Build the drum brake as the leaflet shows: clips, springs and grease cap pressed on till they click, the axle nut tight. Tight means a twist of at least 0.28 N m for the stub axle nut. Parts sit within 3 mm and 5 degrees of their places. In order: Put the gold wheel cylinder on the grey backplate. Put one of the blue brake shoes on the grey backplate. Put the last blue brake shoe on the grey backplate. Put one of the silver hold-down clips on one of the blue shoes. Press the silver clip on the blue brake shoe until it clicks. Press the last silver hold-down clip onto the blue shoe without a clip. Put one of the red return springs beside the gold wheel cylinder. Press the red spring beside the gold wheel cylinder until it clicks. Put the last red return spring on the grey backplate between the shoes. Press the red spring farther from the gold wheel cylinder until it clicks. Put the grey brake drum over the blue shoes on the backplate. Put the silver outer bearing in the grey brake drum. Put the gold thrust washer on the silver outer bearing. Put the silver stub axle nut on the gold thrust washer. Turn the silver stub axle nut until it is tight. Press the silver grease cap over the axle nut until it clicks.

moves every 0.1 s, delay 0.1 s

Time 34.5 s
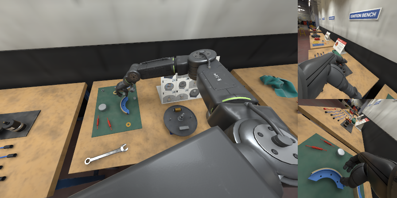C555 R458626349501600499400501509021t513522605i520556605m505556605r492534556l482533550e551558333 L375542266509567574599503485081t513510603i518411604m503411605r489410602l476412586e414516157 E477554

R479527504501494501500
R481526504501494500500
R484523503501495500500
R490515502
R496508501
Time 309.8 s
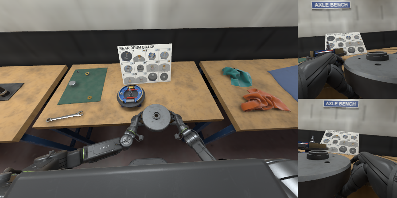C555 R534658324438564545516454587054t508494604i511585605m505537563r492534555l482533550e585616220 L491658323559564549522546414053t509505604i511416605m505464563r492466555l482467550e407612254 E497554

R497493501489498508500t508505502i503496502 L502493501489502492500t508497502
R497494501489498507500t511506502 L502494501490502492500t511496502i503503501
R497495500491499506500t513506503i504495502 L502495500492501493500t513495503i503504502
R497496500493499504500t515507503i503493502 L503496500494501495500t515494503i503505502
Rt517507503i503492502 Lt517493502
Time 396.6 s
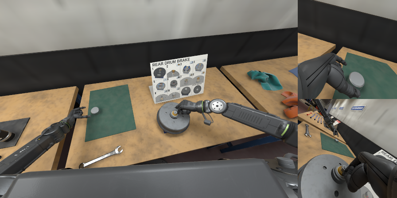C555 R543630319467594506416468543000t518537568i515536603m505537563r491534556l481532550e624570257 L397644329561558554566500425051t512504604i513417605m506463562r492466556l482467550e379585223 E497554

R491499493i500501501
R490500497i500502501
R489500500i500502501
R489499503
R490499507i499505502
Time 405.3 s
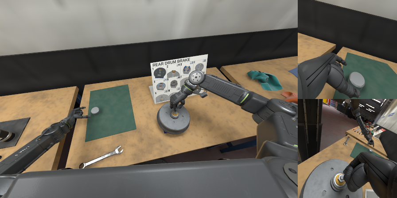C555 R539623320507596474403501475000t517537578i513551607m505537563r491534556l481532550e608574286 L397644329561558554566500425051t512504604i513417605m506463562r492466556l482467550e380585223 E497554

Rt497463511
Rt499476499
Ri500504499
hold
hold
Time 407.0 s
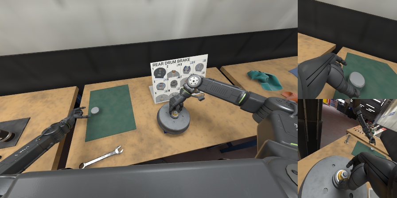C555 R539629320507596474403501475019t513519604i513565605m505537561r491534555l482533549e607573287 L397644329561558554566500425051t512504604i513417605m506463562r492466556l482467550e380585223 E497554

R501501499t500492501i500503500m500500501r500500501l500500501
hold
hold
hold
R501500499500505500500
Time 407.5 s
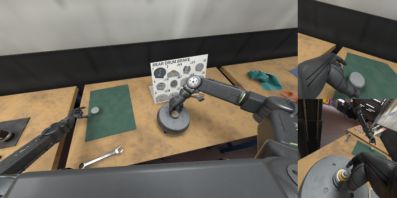C555 R539630320507596474403501475027t513512604i513567605m505537562r492534555l482533550e607573287 L397644329561558554566500425051t512504604i513417605m506463562r492466556l482467550e380585223 E497554

R501500499500510500500t500499500
R501499499500514500500
R501499499501513500500
R501499499501510500500
hold
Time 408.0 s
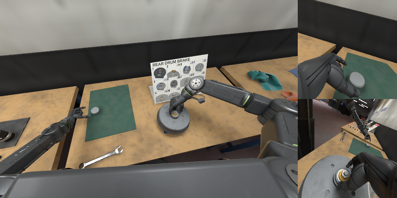C555 R539630320504596474401501488028t513511605i513567605m505537563r492534555l482533550e610572285 L397644329561558554566500425051t512504604i513417605m506463562r492466556l482467550e380585223 E497554

hold
hold
hold
Rt500505500i500495500
hold
Rt500505500i500495500
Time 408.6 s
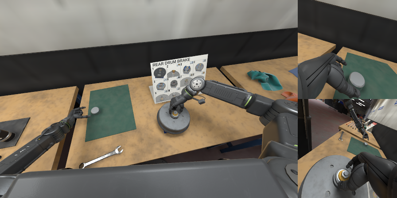C555 R539630320503596474400501492025t513513605i513565605m505537562r492534555l482533550e610572284 L397644329561558554566500425051t512504604i513417605m506463562r492466556l482467550e380585223 E497554

Rt500504500i500495500
Rt500504500i500495500
Rt500504500i500495500
Rt500504500i500495500
Rt500504500i500495500
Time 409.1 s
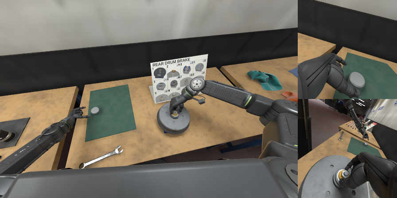C555 R539630320503596474400501492015t513520605i513557605m505537562r492534555l482533550e610572284 L397644329561558554566500425051t512504604i513417605m506463562r492466556l482467550e380585223 E497554

Rt500505500i500495500
Rt500505500i500495500
Rt499500500i500494500
Rt500502499i500497499
Rt501517495i502485494m500500499r500500499l500500499
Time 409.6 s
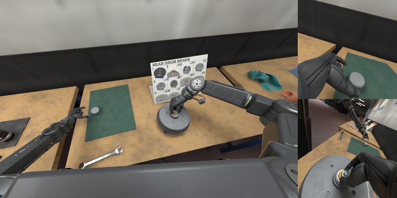C555 R539630320503596474400501492010t513522605i513552606m505537562r492534555l482533550e611572284 L397644329561558554566500425051t512504604i513417605m506463562r492466556l482467550e380585223 E497554

R501501499t503531487i505473486m500500497r500500497l500500498
Rt503531487l501500498
Rt503532486i506471485m500500497l501500498
Rt503534484i506468482m500500497r500500498l501501498
Rt504537481i507466479r500500498
Rm500500497r500500498l500500498
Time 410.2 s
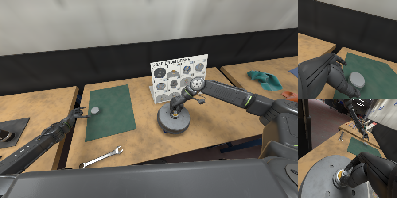C555 R539630320503596474400501492008t513523605i513551605m505537558r492534552l483533547e611572284 L397644329561558554566500425051t512504604i513417605m506463562r492466556l482467550e380585223 E497554

Rr500500498l500500498
Rm500500498r500500498
Rm500500498r500500498l500500498
hold
Rm500500498r500501499l500501499
R501500499500501500500
R501500498500508500500
R501500498500515500500m500501499r500501499l500501499
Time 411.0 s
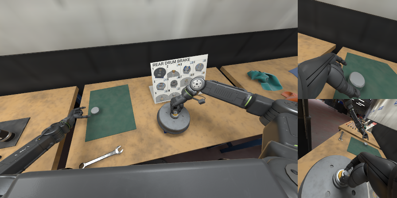C555 R539630320503596474400501492008t514524605i513551605m505537553r492534548l482534544e611572284 L397644329561558554566500425051t512504604i513417605m506463562r492466556l482467550e380585223 E497554

R501500497500521500500
R502500497500523501500
R501499497500524501500
R501499497500525501500
R501499497500525500500t506535483i507467481r499501499
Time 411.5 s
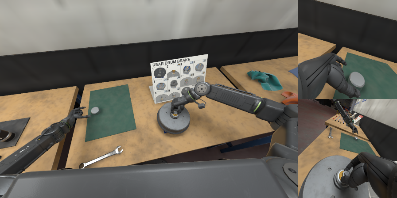C555 R539630319495596474402501521007t511524604i514551605m505538553r492535547l482535543e615571278 L397644329561558554566500425051t512504604i513417605m506463562r492466556l482467550e380585223 E497554

R500500497500525500500t506537482i507465480
R500500497500525500500t507538481i507464478
R500500497500525500500t508538480
R500500498500525500500
R500500498500524500500
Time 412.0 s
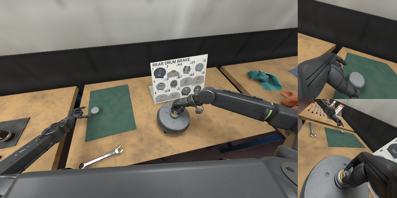C555 R539630319487596477416501554006t508526604i514551606m505538552r491536547l482535543e619568272 L397644329561558554566500425051t512504604i513417605m506463562r492466556l482467550e380585223 E497554

R500500498500524500500
R500500498500525500500
R500500498501525500500
R500500498501525501500
R500500498501525500500e501502495
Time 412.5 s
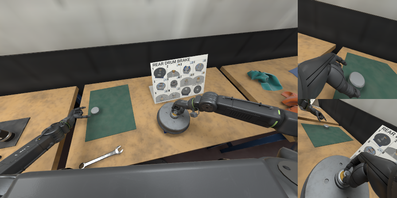C555 R539630319480596483439501579006t506526604i514552606m505538552r491536547l482535543e621567267 L397644329561558554566500425051t512504604i513417605m506463562r492466556l482467550e380585223 E497554

R500500499500524500500
R500500499500517500500
hold
hold
Rt510530487i505468483
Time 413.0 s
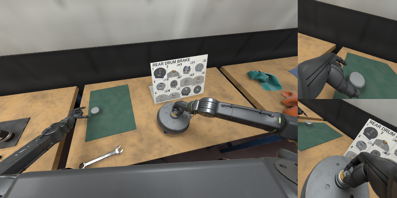C555 R538630319476596489460501592006t506527604i514552606m505538552r491536547l482535543e622569266 L397644330561558554566500425051t512504604i513417605m506463562r492466556l482467550e380585223 E497554

hold
Rt511533484i506465480
Rt510530487i505469483m500500501r500500501l500500501
Rt508513496i501486494m500498503r501498502l501498502
Rt507492501i499508499m500499505r500498505l501499504
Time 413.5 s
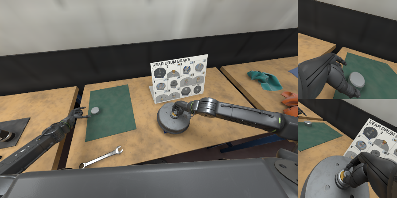C555 R538630319476596489461501592006t506526604i514552606m505538553r491536547l481535543e622569266 L397644330561558554566500425051t512504604i513417605m506463562r492466556l482467550e380585223 E497554

Rt507485501i499515499m500499505r500499507l500499504
Rt505483500i499517499l500499503
Rt501489500i499511500m500500502l500500501
Rt500496500i500503500m500500504r500500502l500500501
Rl500500501
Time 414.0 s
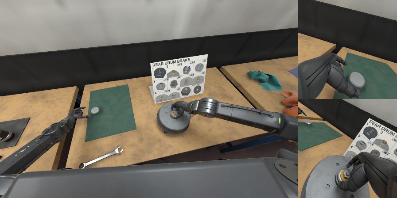C555 R538630319476596489461501592030t513510604i512569605m505537559r492534554l482534547e622569266 L397644330561558554566500425051t512504604i513417605m506463562r492466556l482467550e380585223 E497554

Rt500501500
Ri500499500l500500501
hold
hold
Rl501500501
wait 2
R500500499500490500500l500499500
R501500500500479500500
R501500501500469500500
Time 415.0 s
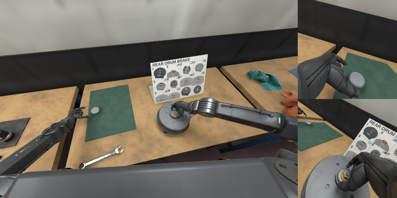C555 R538630319476596488459501591029t513511604i513568605m505536562r492534556l482533550e622569266 L397644330561558554566500425051t512504604i513417605m506463562r492466556l482467550e380585223 E497554

R501499502500463501500
R501499503501459501500
R501499503501457502500
R500498502501457502500
R499498501500456502500
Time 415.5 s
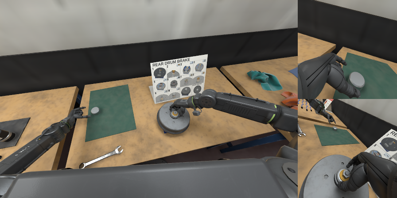C555 R539631320486597478420502560029t513511604i513568605m505536562r492534556l482533550e620567271 L397644330561558554566500425051t512504604i513417605m506463562r492466556l482467550e380585223 E497554

R499498501500456501500
R499499501500457501500
R499499500500461501500
R500499500500468501500
R500499500501479501500
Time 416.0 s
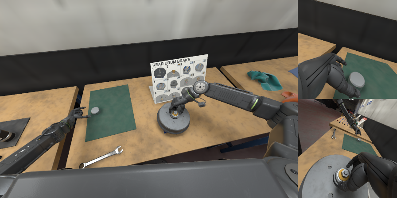C555 R539631320499596473400500504029t513511604i513568605m505536562r492534556l482533550e613571281 L397644329561558554566500425051t512504604i513417605m506463562r492466556l482467550e380585223 E497554

R500500499500489500500
hold
hold
hold
hold
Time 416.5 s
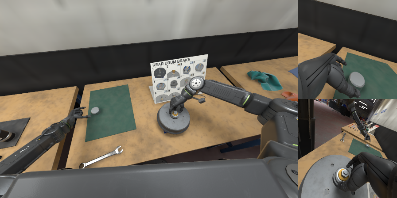C555 R539631320503596474401500486029t513511604i513568605m505536562r492534556l482533550e609572285 L397644329561558554566500425051t512504604i513417605m506463562r492466556l482467550e380585223 E497554

Rt500505500i500495500
R501499499
Rt500505500i500495500
Rt500504500i500495500
Rt500504500i500495500
Rt500504500i500495500
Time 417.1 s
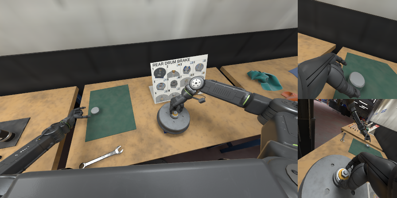C555 R540630320504596474401500486020t513516604i513562605m505536562r492534556l482533550e610572285 L397644329561558554566500425051t512504604i513417605m506463562r492466556l482467550e380585223 E497554

Rt500504500i500495500
Rt500504500i500495500
Rt499504500i500495500
Rt500504500i500501500
Rt500505500i500501500
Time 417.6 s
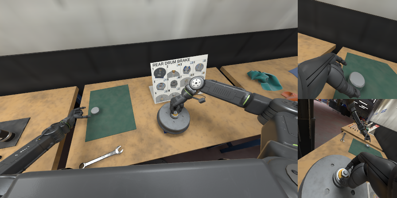C555 R540630320504596474401500486012t513522605i513555606m505536562r492534556l482533550e610572285 L397644329561558554566500425051t512504604i513417605m506463562r492466556l482467550e380585223 E497554

Rt500505500
Rt500505500
Rt500506500
Rt501514496i502486496m500500499r500500499
Rt502526488i504473489m500500497r500500497l501501498
R500501499500504500500t504536479i507465480
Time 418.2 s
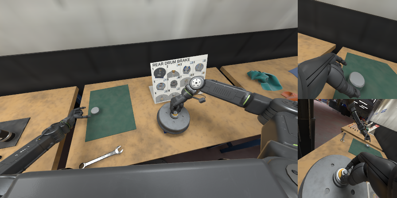C555 R540630320504596474401500486007t513526605i513555605m505537562r492534555l482533550e609572285 L397644329561558554566500425051t512504604i513417605m506463562r492466556l482467550e380585223 E497554

R500501498500511500500m500500497l501500498
R501500498501517500500m500500497r500500498l500500498
R501500498501521500500r500500498e513493486
R500500498500523501500t507535481m500500497r500500498l500500498
R500500498500524501500
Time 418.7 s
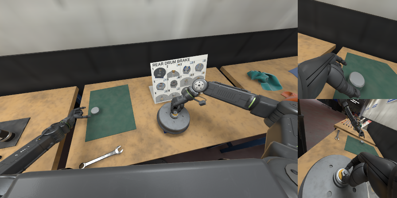C555 R540630320499597474400500504005t510527604i514554605m505537557r492534551l482533546e612571282 L397644330561558554566500425051t512504604i513417605m506463562r492466556l482467550e380585223 E497554

R500500498500524501500t508535481m500500498r500500498l500501498
R500500497500524500500m500500498r500500498
R500500497500524500500
R500500497500524500500m500501498r500501498l500501499
R500500498500524501500
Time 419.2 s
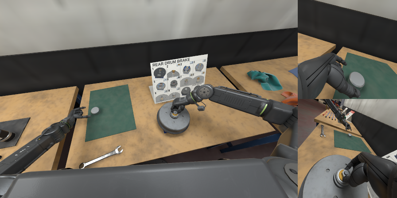C555 R539630320491597476407500537005t507527604i514554605m505537554r492534549l482534544e617568275 L397644330561558554566500425051t512504604i513417605m506463562r492466556l482467550e380585223 E497554

R500500498500524501500
R500500498500524500500
R500501499500524500500
R500501499500524500500
R500501499501524501500
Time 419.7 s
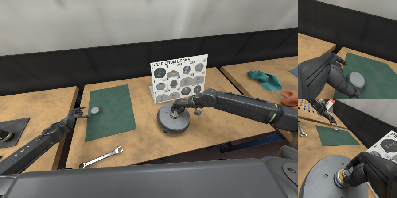C555 R539630320484597480424501565005t506528604i514554605m505538553r492535548l482535543e620566270 L397644330561558554566500425051t512504604i513417605m506463562r492466556l482467550e380585223 E497554

R499501499501524501500
R499501499500524500500r500501499
R499501499500524500500
R499501499500524500500
R500501499501524500500
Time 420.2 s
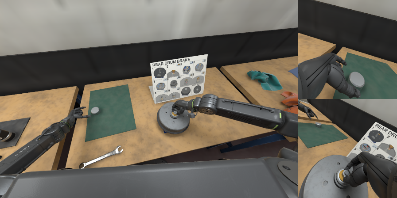C555 R539630320478597486450501586005t505528604i514554605m505538553r492536547l482535543e622567267 L397644330561558554566500425051t512504604i513417605m506463562r492466556l482467550e380585223 E497554

R500501499501524501500e499507498
R500500499501520501500
hold
R499500500500507500500
hold
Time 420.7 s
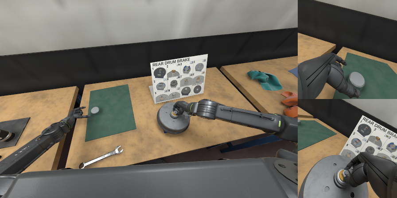C555 R539630320475597493474500597005t505528604i514554605m505538553r492536547l482535543e621569266 L397644330561558554566500425051t512504604i513417605m506463562r492466556l482467550e380585223 E497554

hold
hold
Rt511533483i505467481
Rt510524490i504476489m500500502r500500501l500499501
Rt508502499i500497498m500500505r500499505l501498504
Rt507485501i499512500m500499509l501498506
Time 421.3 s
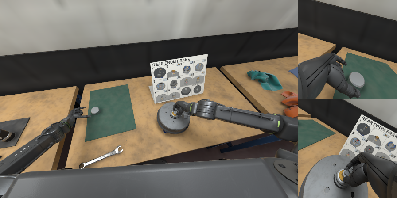C555 R539630320475597493476500597005t505528604i513554605m505538553r492536547l482535543e621570266 L397644330561558554566500425051t512504604i513417605m506463562r492466556l482467550e379585223 E497554

Rt508483501i500515500l500499503
Rt506483501i499515501r500498503l500500501
Rt502492500i500506500m500500502r500499503l500500502
Rt500499500i500501500l500500501
Ri500499500l500500502
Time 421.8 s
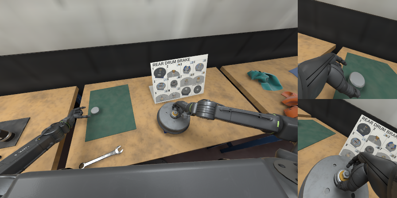C555 R539630320475597494476500597031t514509605i512569605m505537562r492533554l482533548e621570266 L397644330561558554566500425051t512504604i513417605m506463562r492466556l482467550e380584223 E497554

Rr500500501
R501500499500498500500
R501500499500490500500
R501500500500480500500
R501500501500470500500
R501500501500463500500
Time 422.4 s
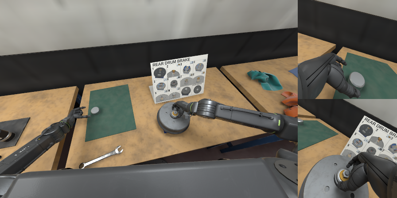C555 R539630320476597491467500594029t513511605i512568605m505537563r492533555l482533550e622569266 L397644330561558554566500425051t512504604i513417605m506463562r492466556l482467550e380585223 E497554

R501499502500459501500
R500499502500457501500
R499498502500456502500
R499498502500455502500
R498498501500455502500
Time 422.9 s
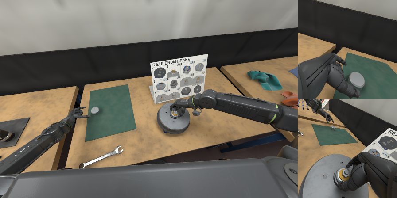C555 R540631320485597479422501563029t513511605i512568605m505537563r492533555l482533550e620566271 L397644330561558554566500425051t512504604i513417605m506463562r492466556l482467550e380585223 E497554

R498498500500456502500
R499498499500461501500
R499498500500468501500
R500498499500479501500e489502515
R500499499
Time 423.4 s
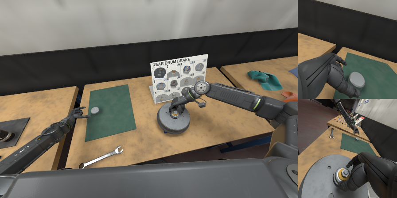C555 R540630320497596474401500510029t513511605i512568605m505537563r492533555l482533550e614569280 L397644329561558554566500425051t512504604i513417605m506463562r492466556l482467550e380584223 E497554

hold
hold
hold
hold
R500500499501494500500t499505500i500495500
R500500499501488500500
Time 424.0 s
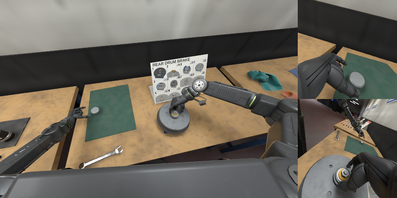C555 R540630320499596473400499501029t513511605i512568605m505537563r492533555l482533550e612570282 L397644329561558554566500425051t512504604i513417605m506463562r492466556l482467550e380585223 E497554

R500499500500483500500t500505500i500495500
R500499500500482500500t500504500i500495500
R499499499500487500500t500504500i500495500
Rt500504500i500495500
Rt500505500i500495500
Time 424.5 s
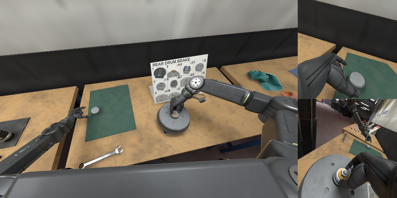C555 R540630320504597474402499481018t513517605i513560605m505537563r492533555l482533550e609571286 L397644329561558554566500425051t512504604i513417605m506463562r492466556l482467550e380585223 E497554

R501500499500500499500t500505500i500495500
R502500499500507499500t500505500
R502500499500515500500t500501499
R502500498500521500500t501510497i502489497m500500499r500501499l500500499
R502500497500523500500t501511497i502488497m500500498r500500498l501500498
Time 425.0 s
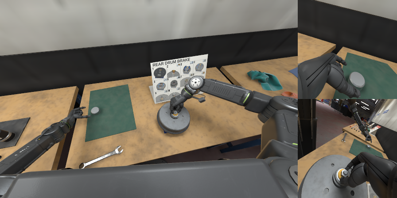C555 R540630320504596474401500486010t513523605i513555606m505537563r492533555l482533550e610570285 L397644329561558554566500425051t512504604i513417605m506463562r492466556l482467550e380585223 E497554

R502500497500524500500t501511497i502488496m500500497
R502500497500524500500t501511497i501487496m500500497r500500498l500500498
R501500497500525501500t502512496i501486495
R501500497501525501500t503514496i502485495m500500498r500501498l500501498e512492484
R501500497501525501500t504515496i503484495
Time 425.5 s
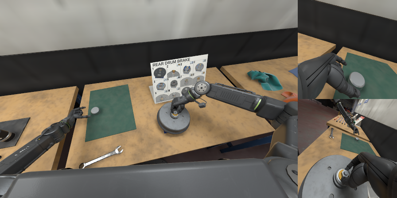C555 R540630320495596474402500518008t511525604i513554605m505537559r492534553l482533548e615569278 L397644329561558554566500425051t512504604i513417605m506463562r492466556l482467550e380585223 E497554

R501500497500524500500t504516495i503483494
R500500497500524500500t504517495i503481493m500500499r500500499
R500500497500524500500t505518494i503480492l500500499
R500500498500525500500
R501500498500525501500t506520493i504478491m500500499r499501499
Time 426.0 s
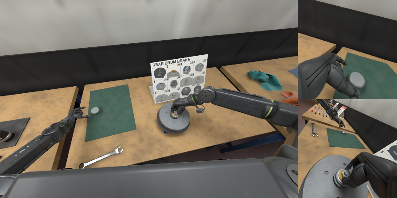C555 R539630320487597478413500550007t509525604i513554606m506537557r492534551l482534546e619566273 L397644329561558554566500425051t512504604i513417605m506463562r492466556l482467550e380585223 E497554

R500500498500525501500t506521492i503477490
R500500497500524501500t507522492i503476490m500500499
R499500497500524501500t507523491i501475488m500500499r500500499l500500499
R499500498500524501500
R500500498500525500500t509524490i504474487
